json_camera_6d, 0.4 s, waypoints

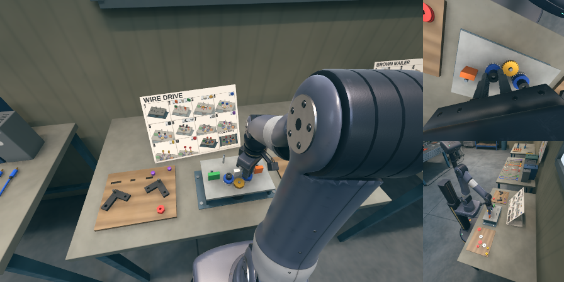R 135 116 669, 0 70 72, -68 53 -51, 22. Base. Head -10 46. Camera 677, 0 -70 -72
{"arm": {"position": [0.135, 0.116, 0.669], "rotation": [0.733, 0.489, -0.473, -0.680, 0.526, -0.511], "gripper": 0.022}, "base": [0.000, 0.000, 0.000], "head": [-0.170, 0.802]}

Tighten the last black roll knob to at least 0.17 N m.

{"arm": {"position": [0.135, 0.115, 0.669], "rotation": [0.738, 0.485, -0.470, -0.675, 0.529, -0.514], "gripper": 0.037}, "base": [0.000, 0.000, 0.000], "head": [-0.170, 0.802]}
